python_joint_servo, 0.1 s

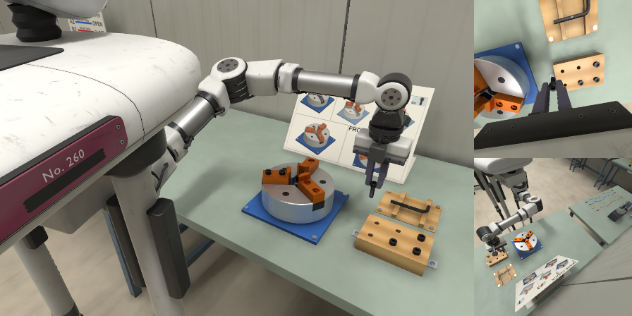R joints 11 111 92 86 69 89 -82, 553 -464 999, 0 -1 -100, -26 -97 1, 15. Torso joints 608. Base. Camera -150 -406 1463, 79 33 -52, 36 -93 -4
arm.servo_j([0.199, 1.933, 1.612, 1.502, 1.207, 1.550, -1.431])
arm.gripper.move(0.015)
torso.move(0.608)
base.move(0.000, 0.000, 0.000)

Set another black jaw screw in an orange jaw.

arm.servo_j([0.052, 1.933, 1.562, 1.606, 1.205, 1.564, -1.399])
arm.gripper.move(0.000)
